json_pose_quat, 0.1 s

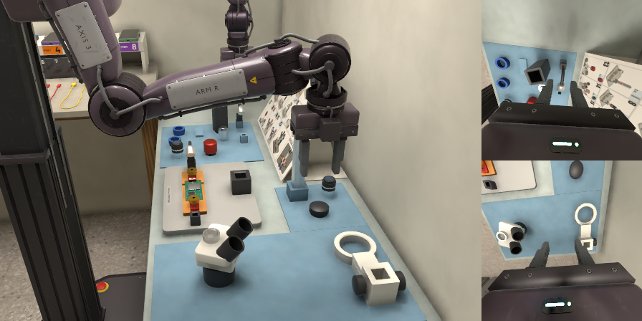R 501 -279 237, 0 0 -100, 100 0 0, 50. L 430 415 159, 0 0 -100, 100 3 0, 34. Base. Camera 269 -968 655, 10 86 -49, 99 -12 -1
{"right": {"position": [0.501, -0.279, 0.237], "rotation": [0.001, 0.707, 0.707, 0.003], "gripper": 0.050}, "left": {"position": [0.430, 0.415, 0.159], "rotation": [0.002, 0.697, 0.717, -0.002], "gripper": 0.034}, "base": [0.000, 0.000, 0.000]}

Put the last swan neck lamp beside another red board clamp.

{"left": {"position": [0.435, 0.425, 0.138], "rotation": [0.001, 0.697, 0.717, 0.000]}}
